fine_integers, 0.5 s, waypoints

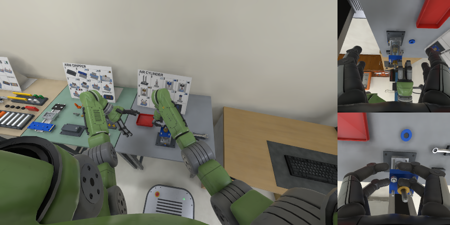R 500 107 152, 0 0 -100, 7 -100 0, 15, tips 18 -16 131, 18 16 131, -18 16 130, -18 -16 130. L 449 281 201, 0 -65 -76, 100 0 0, 126, tips 18 74 147, 18 -74 147, -18 -74 147, -18 74 147. Base. Camera 106 13 839, 58 8 -81, 14 -99 0
50046,10705,15176,-31369,-1128,20,1514,1842,-1562,13069,1842,1552,13069,-1842,1607,13040,-1842,-1598,13042,44931,28105,20128,18177,18133,-6673,12610,1842,7400,14657,1842,-7407,14654,-1842,-7407,14654,-1842,7407,14654,0,0,0

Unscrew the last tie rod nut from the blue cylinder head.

50038,10693,15186,-31366,-1160,19,113,1842,-801,13070,1842,750,13079,-1842,799,13051,-1842,-794,13054,44934,28090,20135,18177,18133,-6678,12610,1843,7401,14657,1842,-7407,14654,-1842,-7407,14654,-1842,7409,14653,0,5,2
